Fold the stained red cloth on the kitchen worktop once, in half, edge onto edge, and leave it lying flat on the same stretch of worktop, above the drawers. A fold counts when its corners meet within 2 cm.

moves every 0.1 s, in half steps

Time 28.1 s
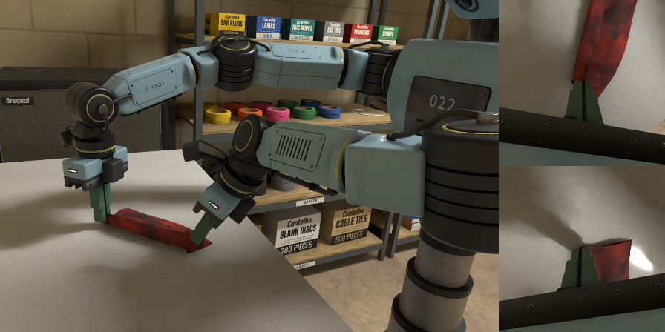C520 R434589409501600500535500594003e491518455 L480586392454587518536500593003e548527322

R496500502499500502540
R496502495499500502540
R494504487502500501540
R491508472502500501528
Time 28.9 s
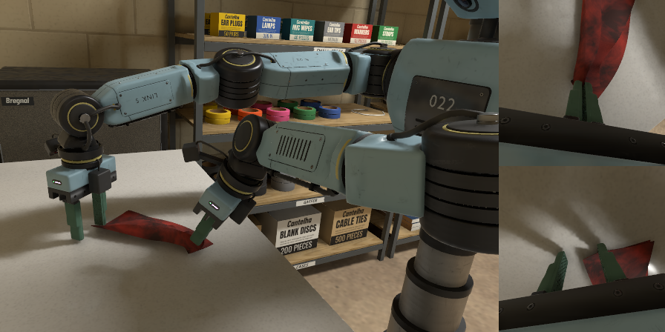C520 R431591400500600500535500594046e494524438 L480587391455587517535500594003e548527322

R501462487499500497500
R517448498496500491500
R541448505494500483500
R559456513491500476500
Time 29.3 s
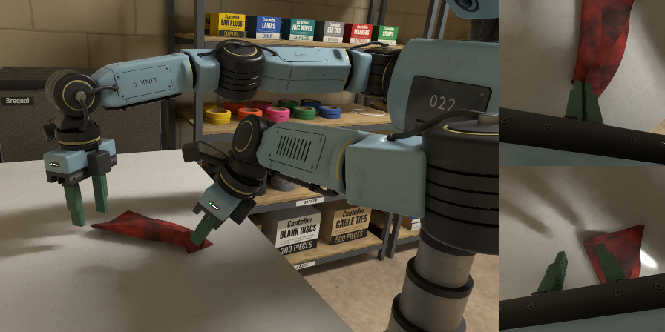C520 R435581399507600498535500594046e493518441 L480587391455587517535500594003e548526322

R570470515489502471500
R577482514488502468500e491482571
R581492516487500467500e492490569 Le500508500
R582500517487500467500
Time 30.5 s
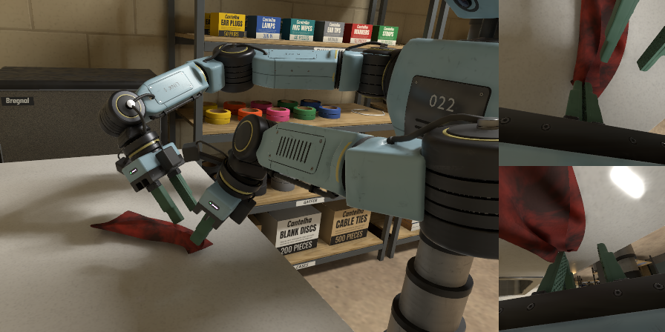C520 R475583407557579478535500594046e491522473 L481587391455587517535500594003e548527321

hold
hold
R511512493
R524524486
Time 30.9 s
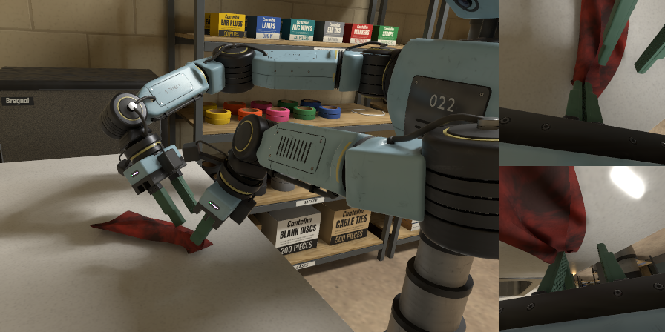C520 R476585406557579479535500594046e491522473 L481587391455587517535500594003e548527321

R524530486
R519526490
R513522494
R506516497
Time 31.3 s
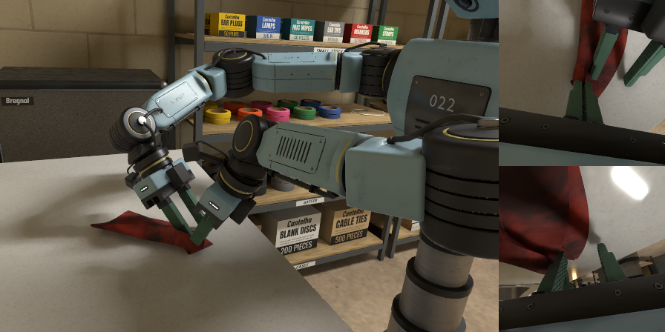C520 R480590404557579479535500594046e491525473 L480587391455587517535500594003e548527321

R503508499
L498502499
L492504491500502500500
L486504480500504500500
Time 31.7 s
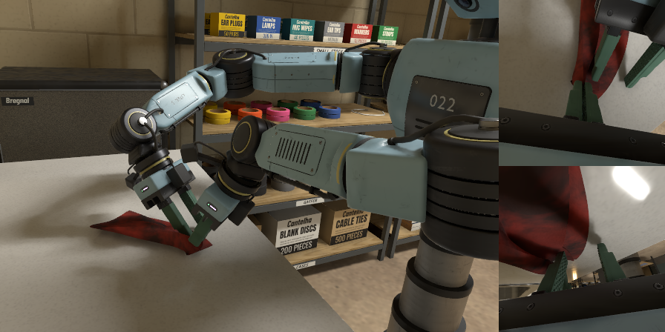C520 R480590404557579478536501593047e491525473 L480587390455587518537500593003e548528321

R502508501501500498500 L480506470500506500500
L475508463500508500500
L475510460500506500500
L473510459498504499490
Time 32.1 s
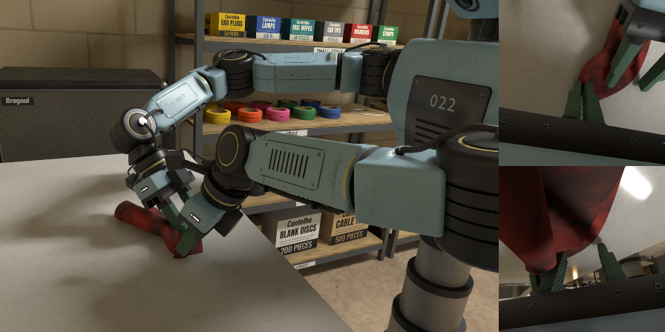C520 R480590403557579477536501593047e491525473 L475588384456587522542498591005e550528318

L476510461496502500500
L480510466496502500500
L489510480
L495510488498500499500
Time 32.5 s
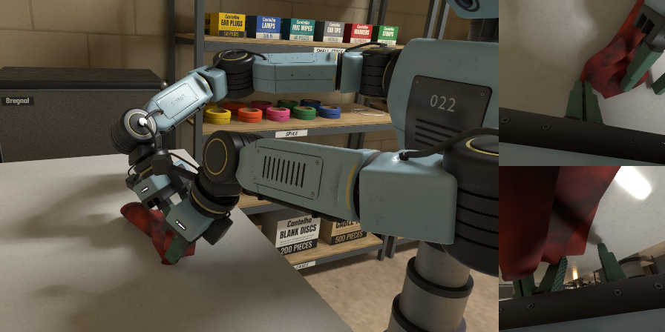C520 R480590403557579477536501593047e491525473 L472588379456587522544499590002e550529317

hold
hold
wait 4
R498490499500500496500
R497476494500500493500e496488486
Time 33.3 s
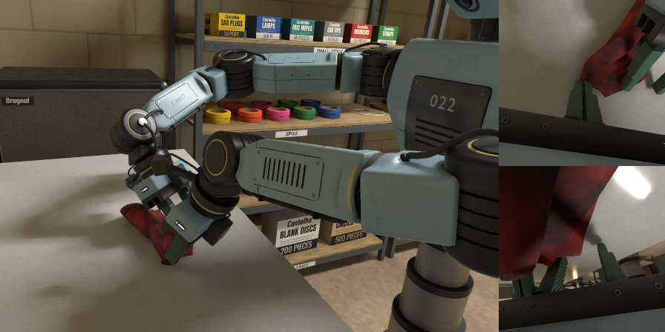C520 R480589404558578477536501593046e491525473 L472588379456587522544499590002e551529317

R492476470497500489500
R489488450495498488500
R491506451497498489500
R497518466499500495500
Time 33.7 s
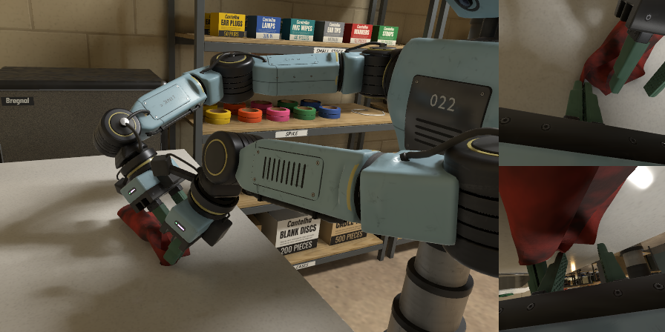C520 R478587395564573476535500594046e491527463 L472588378456587522544500590002e551529317

R500524484
R499524495
R498516499
R499512502 L501508498
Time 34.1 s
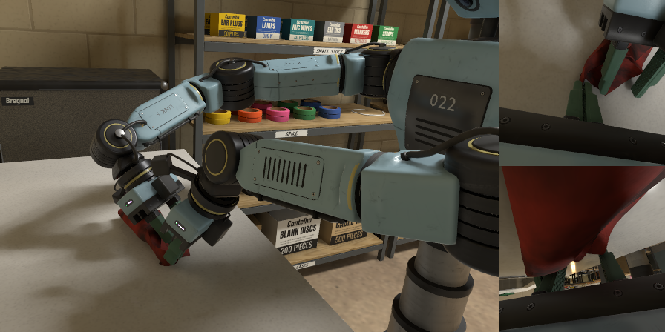C520 R478590393565572475535501594046e491529460 L472588378456587522544500590002e551529317

L501498498
L501484498
L500474496
L499470490
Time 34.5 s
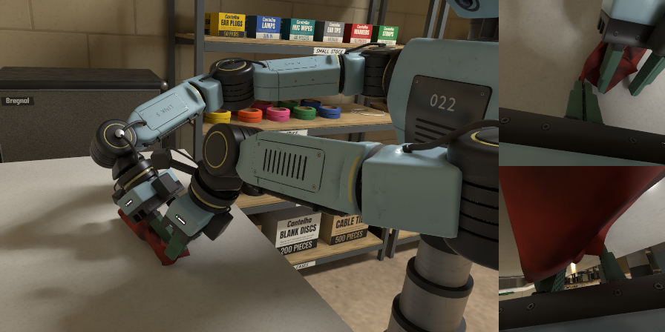C520 R478590393565572475535501594046e491529460 L473585378456587521544500590002e551527316

L497474482
L493476480
L492478482
L491482483
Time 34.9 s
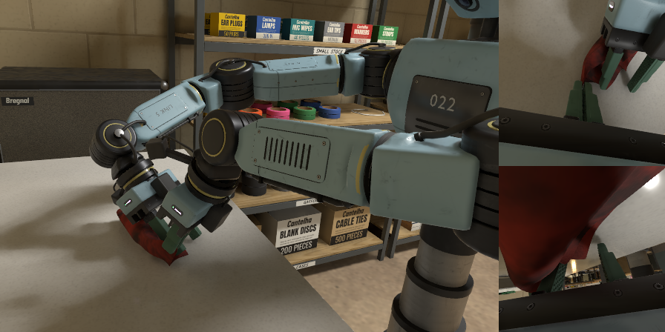C520 R478590392565572474536502593047e491529460 L472580375458588522544499590002e552524314

R503512506 L492486486
L497494494
hold
hold
hold
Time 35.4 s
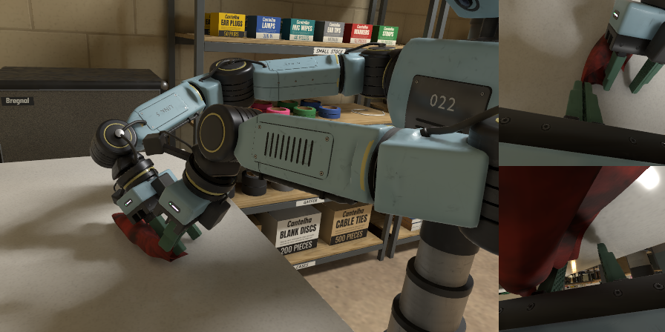C520 R478590393565572474535502593047e491529460 L472579373456587522544500590002e552524313

R492492509505500503500
R482472515508500507500
R476456518511504513500
R472452521513510517514
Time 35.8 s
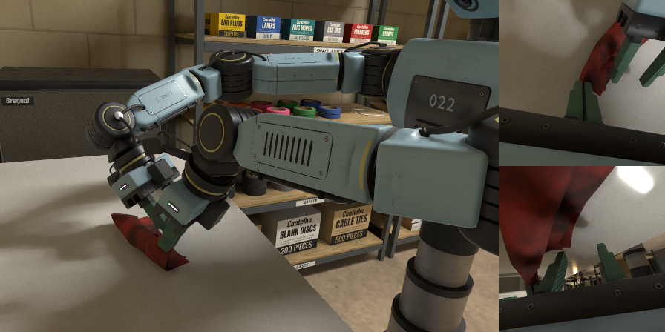C520 R475585395561576477536500593046e491525462 L471578373456587521544500590002e552523313

R465458524513514521500
R459466527516514525500
R453474526517514526500
R450478527517516526500
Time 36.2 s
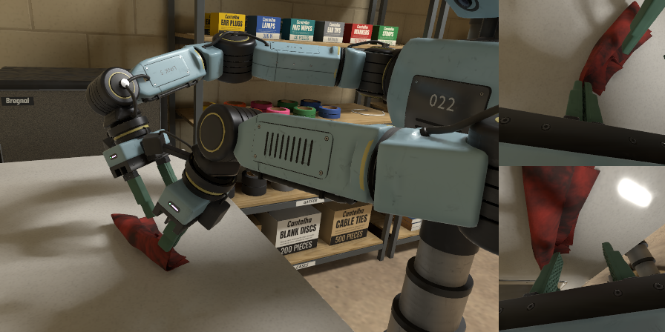C520 R465576401541589481548497588060e490516467 L471578373456587521544500590002e552523313

R446484526517516526500e504460505
R445486524517514526500e504468498
R445492519516514528500e503472495
R445496519516516528500e501478491
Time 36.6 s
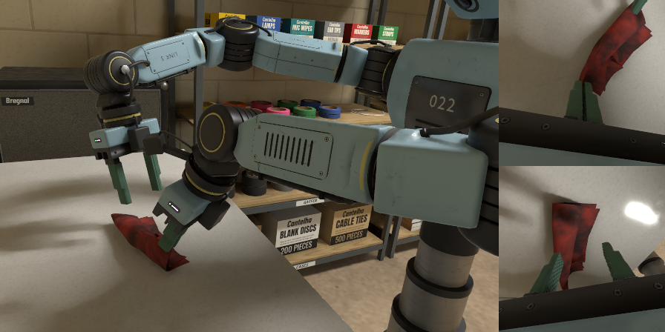C520 R453574406521597489558497581060e491509467 L471578373456587521544500590002e552524313

R448500518517516526500
R452506516516514525500
R456508509512512523500
R465508505511510518500
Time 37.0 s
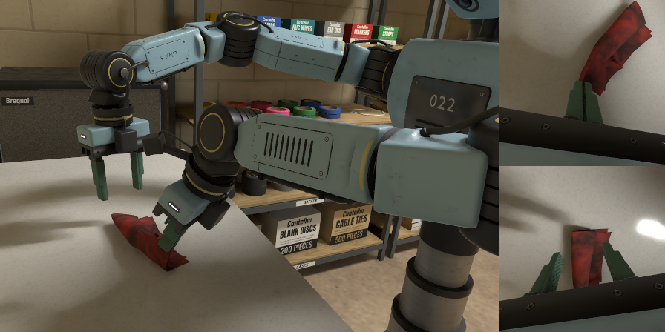C520 R443575409503600498567500574060e491506465 L471578373456587521544500590002e552523313

R480506502
R495504501502502504500
R499502502
hold
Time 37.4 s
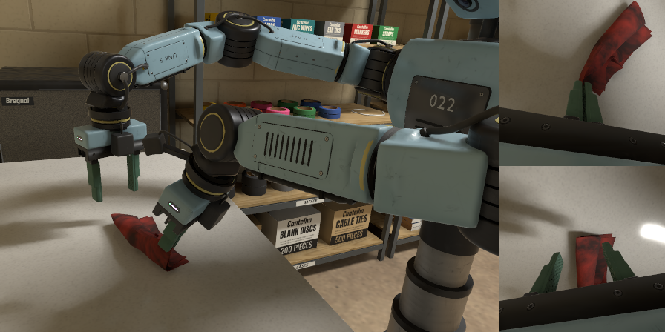C520 R441576409500600500568500573060e491506463 L471578373456587521544500590002e552523313

R503500502
R529508514500510500500
R555516529500522500500
R573530537500530500500
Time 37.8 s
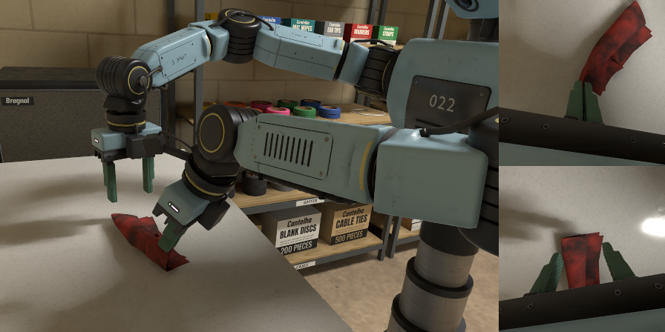C520 R447577412500600500574500568060e492505470 L471579373456587521544500590002e552523313

R577540535500532500500
R563548527500524500500
R543550518499516497500e505504524
R523548508501510498500e500510504
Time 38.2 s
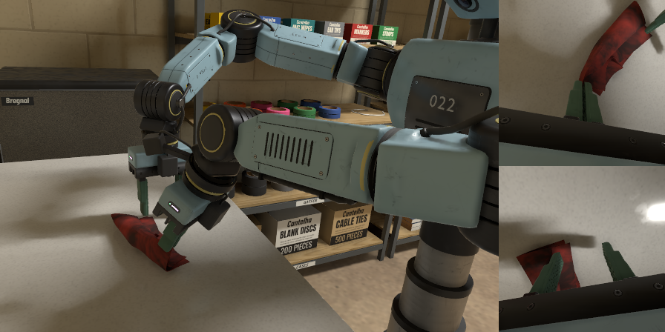C520 R461588419500600500585500552060e493505480 L471579373456587521544500590002e552524313

R508536502e496516495
R503522499e498510496
L500500500
L503492495
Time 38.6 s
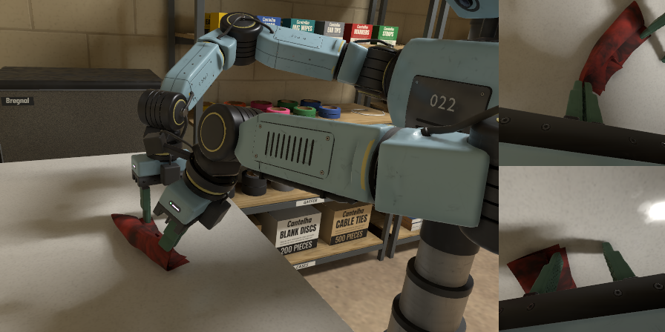C520 R461591419499600500586501551060e493506479 L472578373456587521544500590002e552523313

L504482489
L505474484
L505474487
L505476487
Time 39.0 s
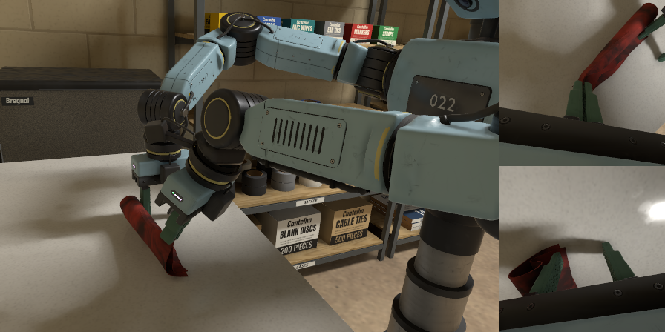C520 R461591419499600500586501551060e493506480 L473573370456587521544500590002e553521311

L504480489
L502488492
R501506503
hold
L498500499
hold
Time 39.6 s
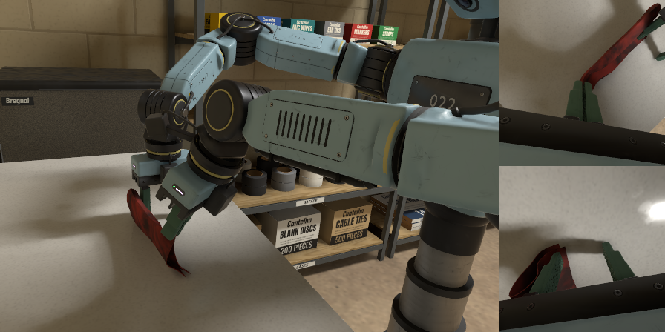C520 R461591419499600500586501551060e493506480 L474571369456587521544500590002e554519309

hold
R501480503
R501452503
R498426499
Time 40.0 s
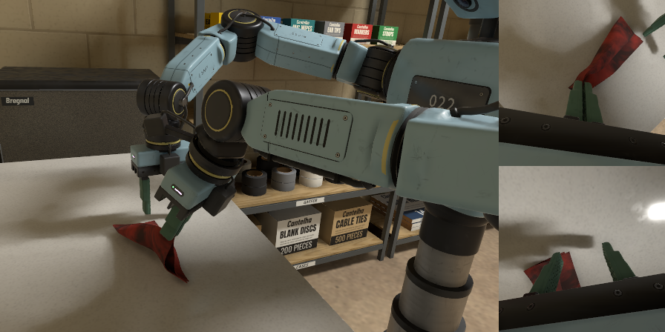C520 R461587419499600500586500552060e494504481 L473571369456587521544500590002e554519309

R499416497
R488422489
R475438479
R459462467
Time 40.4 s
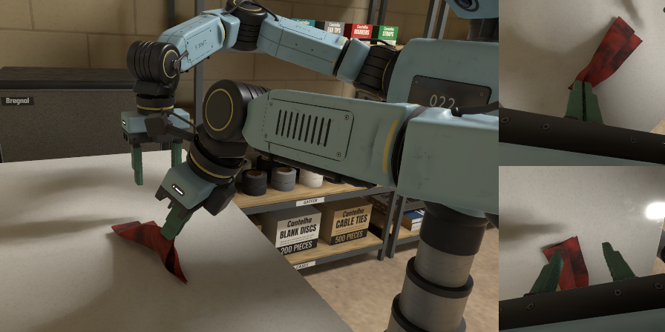C520 R459571417500600500586500552060e495498480 L473571369456587521544500590002e554519309

R451482460e490498441
R456500463e491506444
R466508471e493512457
R481510485e497510477
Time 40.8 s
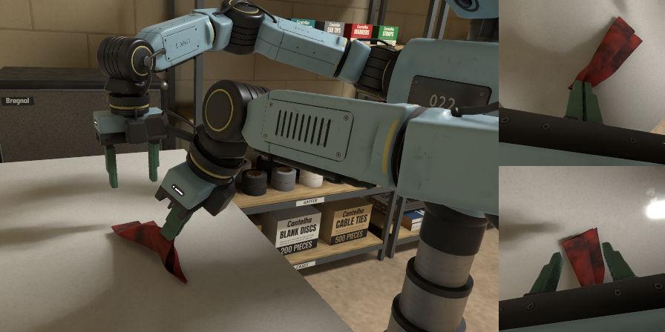C520 R449569409500600501586500552060e493500468 L473571369456587521544500590002e554519309

hold
hold
hold
R494526483500506500524
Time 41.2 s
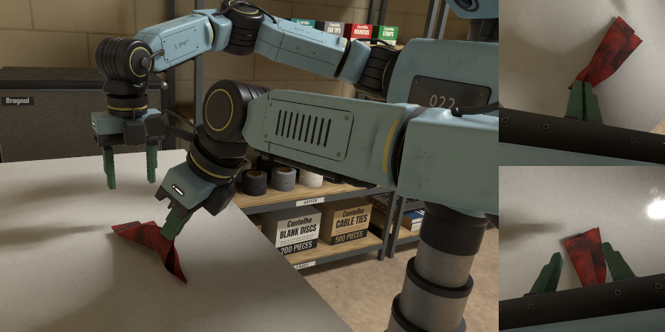C520 R449570408500600500586500551060e493500467 L473571369456587521544500590002e554519309

R488556468500510500500
R489574466500510500500
R491572476
R495562488
